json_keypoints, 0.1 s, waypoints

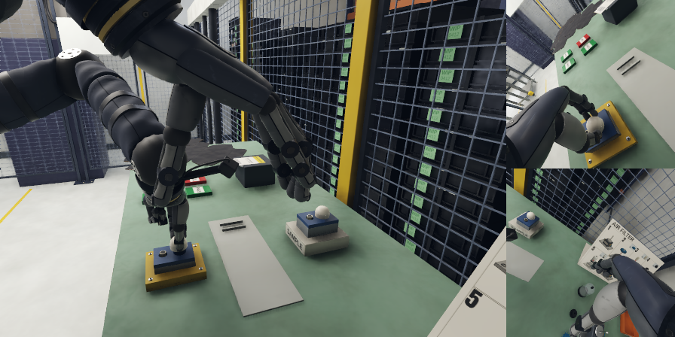R 571 -69 285, 0 0 -100, 100 0 0, 96, tips 15 -12 123, 21 106 124, 4 106 125, -13 107 122, -28 104 102. L 513 201 69, 0 0 -100, 4 -100 0, 23, tips 15 -26 124, 24 -63 125, 6 -65 125, -10 -42 56, -22 -41 51. Camera 532 -312 390, 23 91 -34, 97 -25 0
{"right": {"points": [571.4, -68.6, 404.9, 513.4, -68.6, 284.9, 629.4, -68.6, 284.8], "thumb": [14.9, -12.0, 123.1], "index": [21.1, 105.6, 124.2], "middle": [3.9, 106.3, 125.3], "ring": [-12.6, 106.7, 121.6], "little": [-28.2, 104.3, 102.2]}, "left": {"points": [513.1, 200.9, 188.9, 513.9, 179.9, 68.8, 512.2, 222.9, 69.0], "thumb": [15.1, -26.1, 124.0], "index": [23.5, -63.2, 125.4], "middle": [5.7, -65.1, 125.1], "ring": [-10.0, -42.2, 56.2], "little": [-21.8, -41.4, 51.1]}}

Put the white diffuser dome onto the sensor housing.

{"right": {"points": [571.2, -68.6, 405.0, 513.1, -68.6, 285.0, 629.1, -68.6, 284.9]}, "left": {"points": [513.5, 201.4, 187.0, 514.1, 187.2, 67.0, 513.1, 216.1, 67.1], "thumb": [16.5, -40.1, 120.4], "index": [22.1, -55.0, 122.4], "middle": [5.6, -58.0, 122.0], "ring": [-10.1, -42.4, 56.0], "little": [-21.0, -40.6, 51.9]}}
